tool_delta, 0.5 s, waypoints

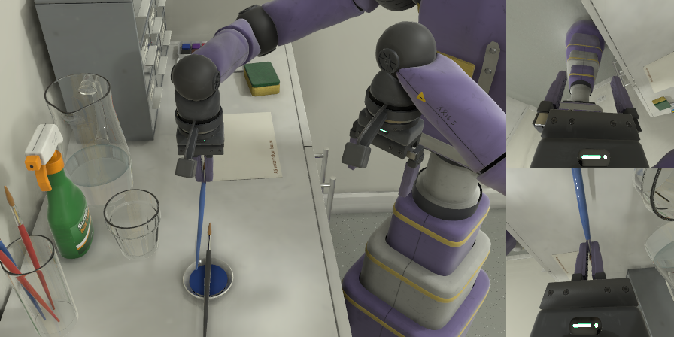R -78 563 627, 0 100 0, -100 0 -1, 5. L 168 461 514, 0 100 0, -74 0 67, 68. Camera 660, 0 66 75, 100 0 0

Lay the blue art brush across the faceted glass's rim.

R506586477500500521495 L500500500500500500500
